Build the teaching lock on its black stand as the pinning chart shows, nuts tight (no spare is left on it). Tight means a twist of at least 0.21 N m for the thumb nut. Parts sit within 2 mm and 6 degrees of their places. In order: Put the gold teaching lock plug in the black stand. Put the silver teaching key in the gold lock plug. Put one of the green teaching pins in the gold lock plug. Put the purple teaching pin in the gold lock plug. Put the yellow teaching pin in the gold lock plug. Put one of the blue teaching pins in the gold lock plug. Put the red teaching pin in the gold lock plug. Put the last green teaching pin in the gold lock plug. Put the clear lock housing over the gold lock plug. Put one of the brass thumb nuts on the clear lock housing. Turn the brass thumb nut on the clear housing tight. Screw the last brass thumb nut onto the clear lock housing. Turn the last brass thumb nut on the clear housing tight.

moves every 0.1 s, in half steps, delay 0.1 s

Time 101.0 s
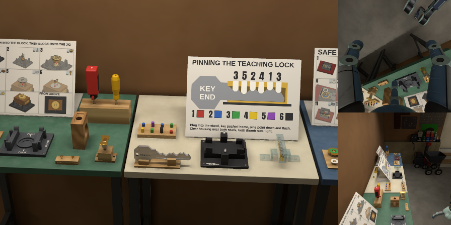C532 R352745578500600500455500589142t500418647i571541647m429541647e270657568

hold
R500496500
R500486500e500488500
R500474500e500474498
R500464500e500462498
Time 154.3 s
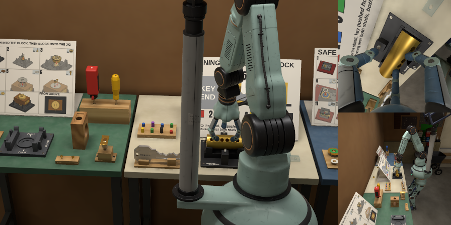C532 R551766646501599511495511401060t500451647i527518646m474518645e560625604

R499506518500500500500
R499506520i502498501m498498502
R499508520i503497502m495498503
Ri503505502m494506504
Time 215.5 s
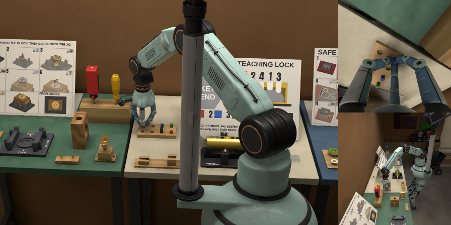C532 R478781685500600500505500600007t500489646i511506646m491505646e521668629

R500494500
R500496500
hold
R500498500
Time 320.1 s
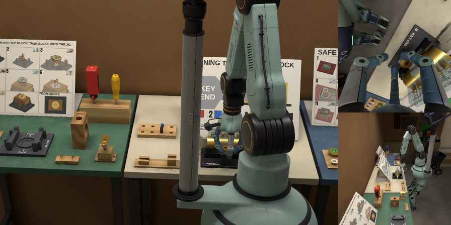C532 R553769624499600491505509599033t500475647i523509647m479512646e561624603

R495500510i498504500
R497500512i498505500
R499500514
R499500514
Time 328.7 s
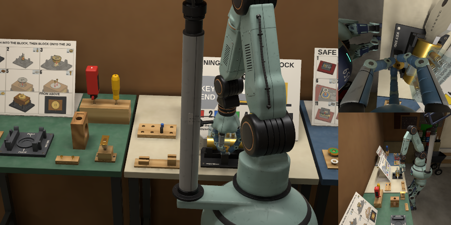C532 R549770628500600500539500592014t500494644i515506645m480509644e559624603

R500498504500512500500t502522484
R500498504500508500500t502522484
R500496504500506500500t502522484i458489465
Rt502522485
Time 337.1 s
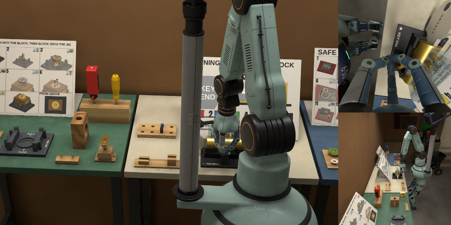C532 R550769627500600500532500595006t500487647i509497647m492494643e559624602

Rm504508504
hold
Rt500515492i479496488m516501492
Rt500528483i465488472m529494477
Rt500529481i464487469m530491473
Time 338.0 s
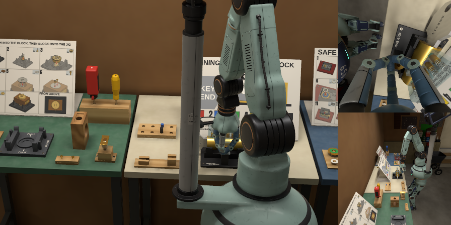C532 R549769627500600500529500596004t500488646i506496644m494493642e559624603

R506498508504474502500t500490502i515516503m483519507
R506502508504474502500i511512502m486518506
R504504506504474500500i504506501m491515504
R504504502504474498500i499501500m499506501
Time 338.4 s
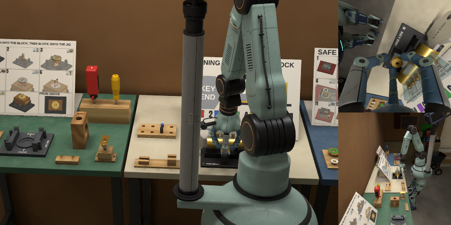C532 R551769629500600502512498599035t500475646i523513646m477510646e560624602

R504502500502474498500i497498500m503500500
R502502502502476500500i497498500m505497499
R500502502500482500500
R500502502500488500500
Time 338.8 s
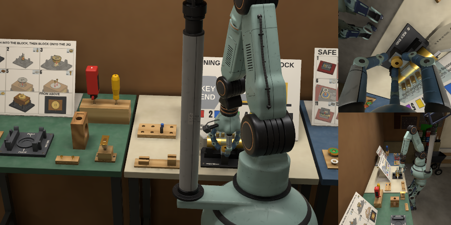C532 R551770629500600504492496600037t500475647i523513647m477514647e560624603

R500500502500492500500
R500500500
hold
hold
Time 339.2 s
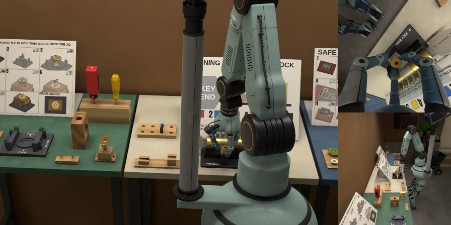C532 R551770629500600504486496599035t500475647i522513647m478513647e560624603

Rt500505500i495497500
hold
Rt500505500
Rt500505500i499499500
Rt500505500
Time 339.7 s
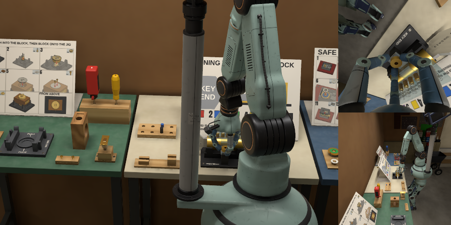C532 R551770629500600504486496599029t500480647i519511647m478513647e560624603

Rt500505500
Rt500505500
Rt500508496i488493494m512493495
Rt500519489i473485483m526485485
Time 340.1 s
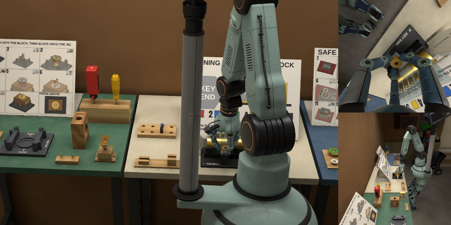C532 R551770629500600504486496599026t500484647i519511647m478513647e560624603

Rt500528480i463478470m535480473
Ri463478469
Rt500527481i464479470m533483475
Rm532483476
hold
Ri464479471
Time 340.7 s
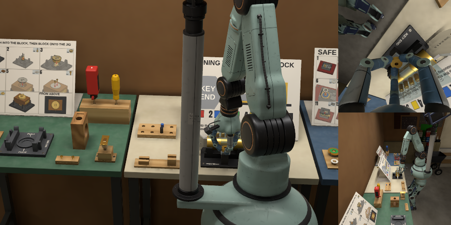C532 R551770629500600504486496599019t500486645i517510646m483509645e560624603

hold
R500498500500504500500
R500498500500510500500
R500500500500518500500t500523485i467480475m529485480
R500500500500526500500t500518489i473484482m523488486
R500500500500528500500i473485482
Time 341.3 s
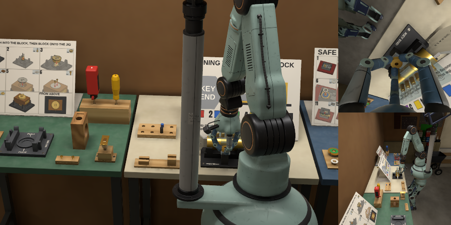C532 R551770629500600504493496600019t500486645i517509646m483510645e560624603

R500500500500528500500t500519489i471486482
R500500500500528498500i470487481m523485485
R500500500500526498500t500520488i469488480m523483484
R500500500500520500500t500521487i467489479m523481483
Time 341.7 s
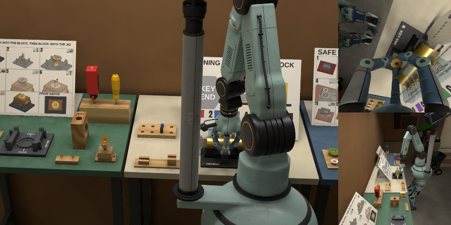C532 R551770629500600504515496599019t500486645i519506646m485513645e559624603

R500500498500514500500t501524485i464489475m526478479
R500500498498508500500t501526483i461488472m529476476
Rt501526483i460488471m528474475
Rt501525483i460489471
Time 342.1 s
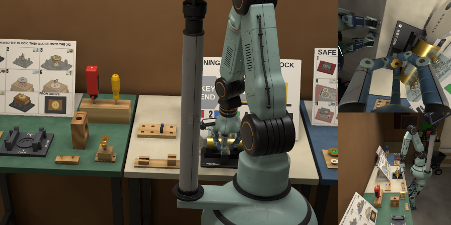C532 R551770629501600504525496597019t500487645i518505645m486514645e559624603

Rt501525483i460490472m528473475
hold
Rt501525484i459491472m527472475
hold
Rt501525483i459492471m527471474
Rt501525483m527470474
Rt501525483i458493471
Rt501525483m526470474
Rt501525484i458494472m526469474
R502500500t502525483i458494471
Rt502525483
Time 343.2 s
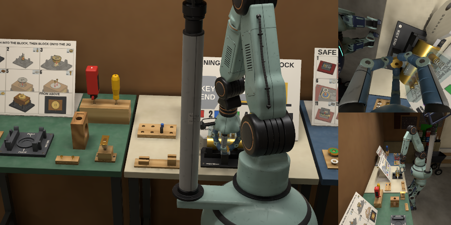C532 R551770629501600503525497597018t500488645i518505645m484514645e559624603

Rt502525483i457495471m526469473
Rt502525484m526468473
Rt502525484
Rt502525484i457496471
Rt502525484m526468473
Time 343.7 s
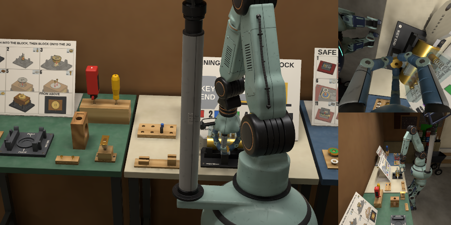C532 R551770629501600503525497597018t500487645i517506645m484513645e559624603

Rt502525484
Rt502524484i457496471m526467473
Rt502524484i457497471
Rt502524484m526467472
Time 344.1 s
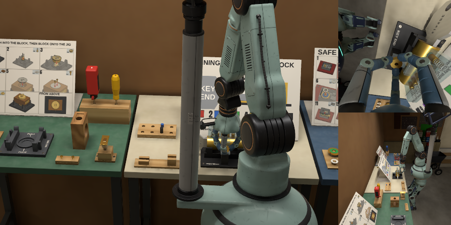C532 R551770629501600503524497597019t500487645i517506645m483513645e559624603

Rt502524484
Rt502524484i457497471
Rt502524484m526467472
Rt502524484i457498471
Rt502524484
Rt502524484m526466472
Rt502524484m526466471
Rt502524484i456499471
Rt502524484
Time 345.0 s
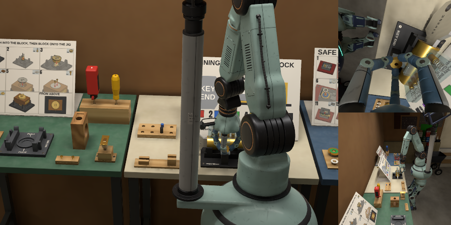C532 R550770629501600503524497597019t500487645i516507645m483512645e559624603

Rt502524484
Rt502524484i457498471
Rt502523485i458496472m528468472
R504500498500500500500t501512494i477495488m516483489
R504500498500496500500t500499500i500500501m500500501
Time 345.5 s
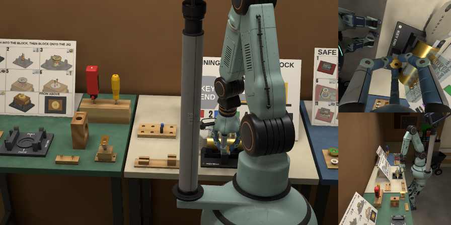C532 R550770629501600503524497597019t500487645i516508645m482511645e559624603

R504498498500490500500t500498500i502501500m498501500
R504494498498484500500t500496500i503503500m496502500
R504472500496484500500t500489500i505505499m492503500
R502436502492486500500t500488501i505505500
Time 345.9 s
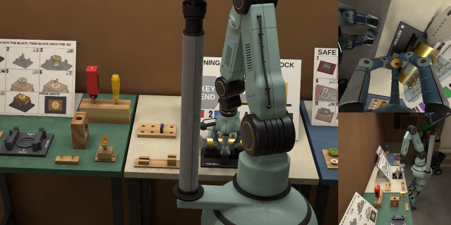C532 R551770629501600503516497599025t500485645i520509647m480513646e560624602

R504410504490492501500t500491501i504505500m497501501
R506400508492500500500i502502501m501499501
R513406525496504500500
R523416549498504500500
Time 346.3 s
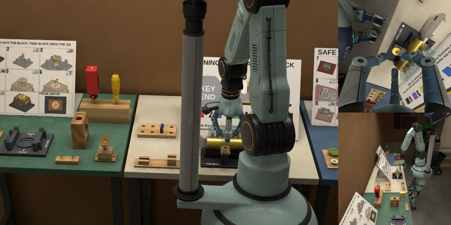C532 R552752629500600498510502599040t500473646i524514646m475515646e565617586

R530432570500506500500i499500500
R535446582502506498500
R537456584502504498500
R539460584504504500500
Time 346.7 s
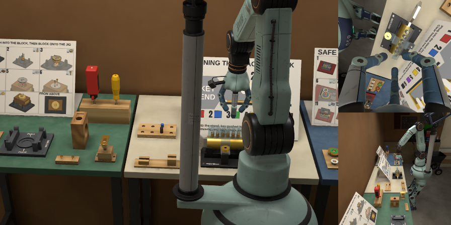C532 R558737643500600498514502599039t500473646i524514647m476514647e568615581

R543458582504506500500
R547454582504506498500
R548452577504506498500
R552450573506506498500
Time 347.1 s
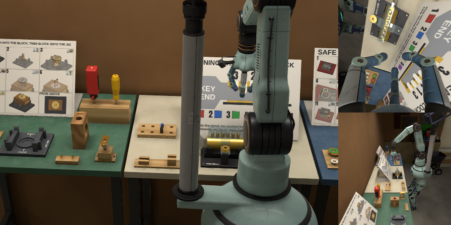C532 R567727661500600500517500598039t500473646i524514647m476514647e569617588

R556450569506506500500
R562450567506506500500
R564454569506506500500
R564462571506506498500
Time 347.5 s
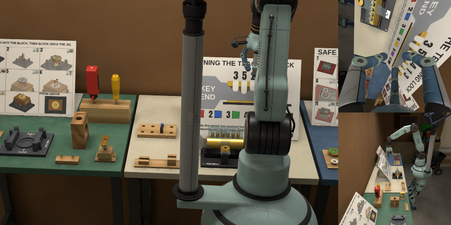C532 R579716676500600503522497598039t500473646i524514647m476514647e573620594

R564474573506506498500
R564484575506506500500
R566490578508508500500
R564494581508508500500
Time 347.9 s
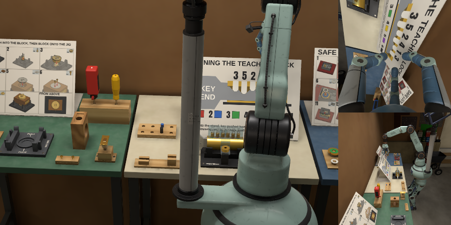C532 R593710692500600507526493596039t500473646i524514647m476514647e578625605

R561496583508506500500
R559500585506506500500
R555514583504508500500
R547534582502508500500
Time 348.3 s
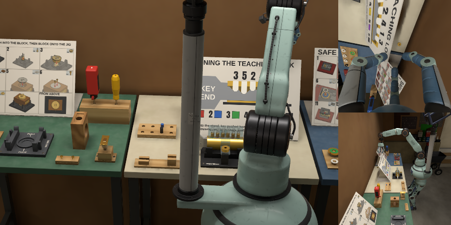C532 R607709710500599511531489594039t500473646i524514647m476514647e585636620

R538558570500506500500
R527578555498504498500
R516592537498502498500
R507600524496500500500
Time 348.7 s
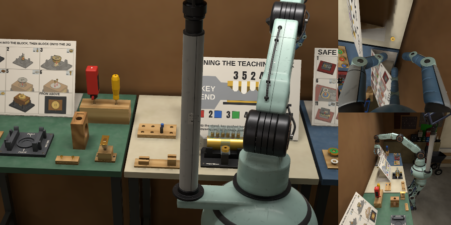C532 R616720725500600510536491593039t500473646i524514647m476514647e591656635

R505602514494500500500
R502604508494500500500
R500604504496500500500
R500600502496500500500
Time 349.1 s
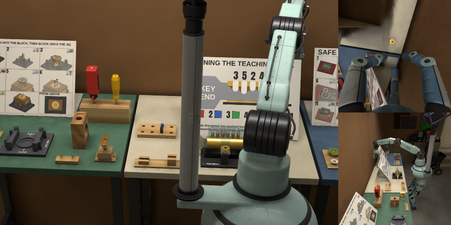C532 R617742728500600505536495593039t500473646i524514647m476514647e593670642

R500600500496500500500
R502602500496500500500
R502592500
R500580498498500498500
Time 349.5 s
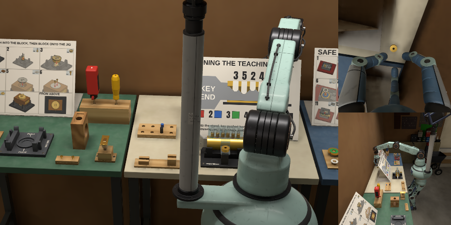C532 R617764728500600502536499593039t500473646i524514647m476514647e594681646

R498558498
R500540500500500500500
R502524500
R502516498
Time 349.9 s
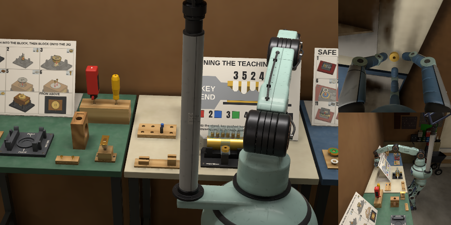C532 R617778728500600501536499593039t500473646i524514647m476514647e594690648

hold
R500502500
hold
hold
hold
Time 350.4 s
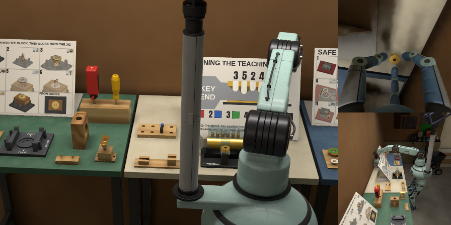C532 R617780728500600501536499593039t500473646i524514647m476514647e595691648

R500504500
R500508500
R502512500
R502514500
R502512500
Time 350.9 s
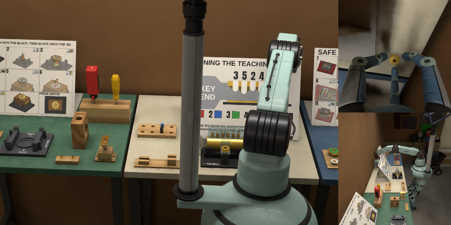C532 R618782728500600501536499593039t500473646i524514647m476514647e595692648

R500508500
R500504500
hold
R500502500
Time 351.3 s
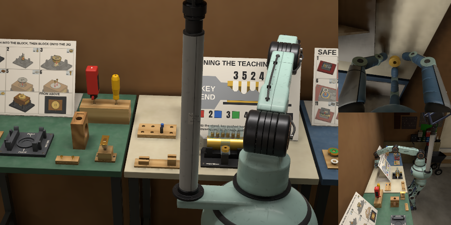C532 R618784728500600501536499593039t500473646i524514647m476514647e595693648

hold
R500500500
hold
Rt500505501i496497500m504497500
Rt500509501
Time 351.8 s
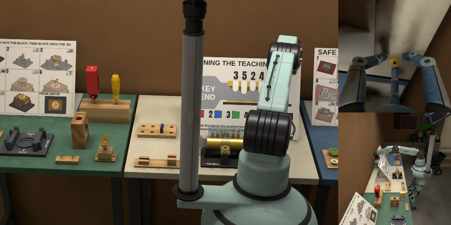C532 R618784728500600501536499593039t500473646i524514647m476514647e595693648

Rt500504500i496497500m505497500
Rt500505500i495497500m505497500
Ri495498500m505497500
Rt500503499i497499499m503498499
